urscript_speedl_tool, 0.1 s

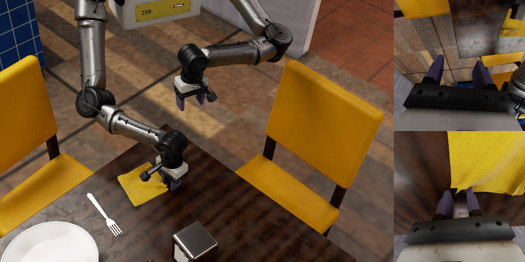R -6 1336 1078, 0 100 0, -74 0 68, 29. L 45 1151 1262, 1 100 1, -89 1 -47, 60. Base. Camera 2103, 4 71 70, 100 -6 0

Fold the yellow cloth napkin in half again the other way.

speedl(in_tool([0.002, 0.001, 0.004, 0.00, 0.00, 0.00]), a=5) # right
rq_move(198) # right
speedl(in_tool([0.000, 0.000, 0.000, 0.00, 0.00, 0.00]), a=5) # left
rq_move(92) # left
set_base([0.000, 0.000, 0.00])
